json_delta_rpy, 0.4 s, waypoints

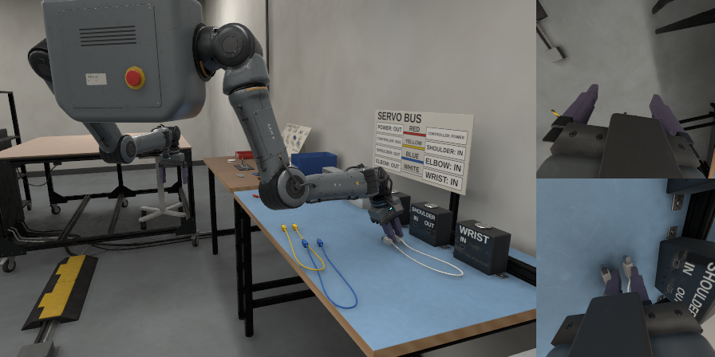R 326 -666 824, 18 -38 -91, 55 -73 41, 20. L 611 238 902, 0 0 -100, 0 -100 0, 94. Base. Camera -800 -500 1263, 95 21 -23, 21 -98 -1

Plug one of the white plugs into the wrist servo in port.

{"right": {"position": {"x": 5.8, "y": -8.0, "z": -6.9}, "rotation": {"roll": 0.0, "pitch": 0.2, "yaw": 0.0}, "grip": 0.18}, "left": {"position": {"x": 0.1, "y": 0.1, "z": -0.2}}, "base": {"forward": 0.1, "left": -0.1, "turn_left": 0.0}}
